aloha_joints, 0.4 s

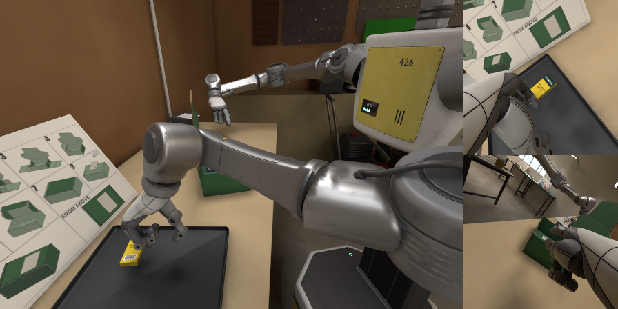R joints 30 77 -37 77 -45 81 84, 525 -416 942, -1 24 -97, 0 97 24, 0, tips 30 105 101, 29 155 105, 5 37 83, -10 34 77. L joints 66 44 -65 90 60 -72 48, 734 155 899, -23 5 -97, -95 21 24, 29, tips 15 -21 122, 16 -86 127, 7 -47 80, -11 -44 71. Torso joints 704. Camera 636 527 1263, -14 -89 -43, -98 17 -4
[1.157, 0.761, -1.137, 1.572, 1.052, -1.258, 0.840, 0.28, 0.015, -0.021, 0.122, 0.016, -0.086, 0.127, 0.007, -0.047, 0.080, -0.011, -0.044, 0.071, 0.519, 1.350, -0.654, 1.351, -0.791, 1.416, 1.463, 0.00, 0.030, 0.105, 0.101, 0.029, 0.155, 0.105, 0.005, 0.037, 0.083, -0.010, 0.034, 0.077, 0.704]

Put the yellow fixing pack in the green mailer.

[1.161, 0.741, -1.160, 1.548, 0.966, -1.203, 0.902, 0.29, 0.014, -0.019, 0.122, 0.016, -0.082, 0.123, 0.007, -0.047, 0.080, -0.011, -0.044, 0.072, 0.520, 1.351, -0.653, 1.352, -0.790, 1.417, 1.465, 0.00, 0.030, 0.105, 0.101, 0.029, 0.154, 0.105, 0.005, 0.037, 0.083, -0.010, 0.034, 0.077, 0.703]
